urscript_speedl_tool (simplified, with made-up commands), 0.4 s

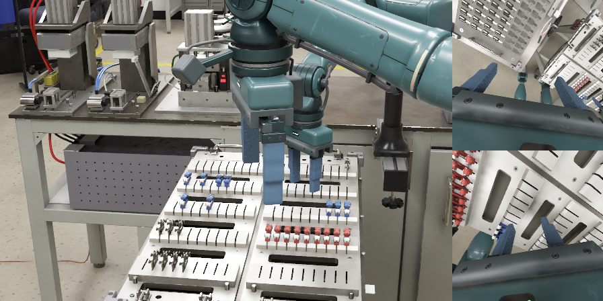R 144 564 1260, 0 100 0, -56 0 83, 50. L 33 314 731, 0 100 0, -16 0 99, 110. Base. Camera 1432, -1 37 93, 100 2 0

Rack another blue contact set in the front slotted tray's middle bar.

right: speedl(in_tool([0.019, 0.149, -0.007, 0.00, 0.00, -2.00]), a=5)
right: rq_move(139)
left: speedl(in_tool([0.000, 0.000, 0.000, 0.00, 0.00, 0.00]), a=5)
left: rq_move(0)
set_base([0.000, 0.000, 0.000])
